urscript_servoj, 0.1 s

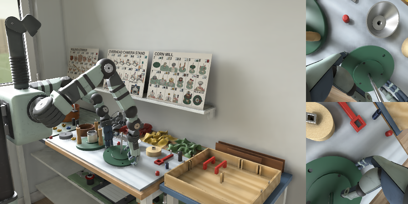R joints 128 9 -19 110 -18 -19 78, 436 -277 53, 2 70 -71, -2 -71 -70, 69, tips 12 -2 104, 20 80 105, 5 80 104, -8 34 55. L joints 97 0 69 83 44 -14 83, 446 -162 81, -10 -88 -46, -5 -46 89, 81, tips 12 31 89, 17 -111 89, 3 -111 91, -10 -111 87. Torso joints 787. Base. Camera -376 -1211 657, 70 66 -25, 68 -73 -1
servoj([2.2322, 0.1609, -0.3384, 1.9221, -0.3147, -0.3337, 1.3597]) # right
rq_move(35) # right
set_thumb([0.012, -0.002, 0.104]) # right
set_index([0.020, 0.080, 0.105]) # right
set_middle([0.005, 0.080, 0.104]) # right
set_ring([-0.008, 0.034, 0.055]) # right
servoj([1.6942, -0.0055, 1.2027, 1.4533, 0.7655, -0.2381, 1.4485]) # left
rq_move(0) # left
set_thumb([0.012, 0.031, 0.089]) # left
set_index([0.017, -0.111, 0.089]) # left
set_middle([0.003, -0.111, 0.091]) # left
set_ring([-0.010, -0.111, 0.087]) # left
set_torso([0.787])
set_base([0.000, 0.000, 0.0000])

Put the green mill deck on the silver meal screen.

servoj([2.2305, 0.1636, -0.3352, 1.9225, -0.3207, -0.3336, 1.3576]) # right
rq_move(45) # right
set_index([0.020, 0.078, 0.106]) # right
set_middle([0.005, 0.077, 0.105]) # right
servoj([1.6783, 0.0306, 1.2142, 1.4818, 0.7253, -0.2233, 1.4325]) # left
set_thumb([0.013, 0.032, 0.089]) # left
set_index([0.017, -0.105, 0.093]) # left
set_ring([-0.010, -0.111, 0.088]) # left
